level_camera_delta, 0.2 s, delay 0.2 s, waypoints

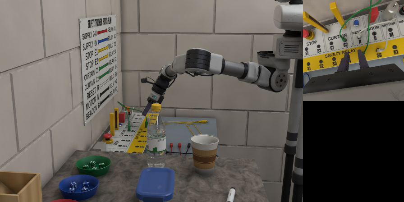R -32 513 1782, -48 87 6, 13 0 99, 26. Base. Camera 641, 0 25 97, 100 0 0

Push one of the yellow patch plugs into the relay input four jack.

R580470560495498461490 B500500500
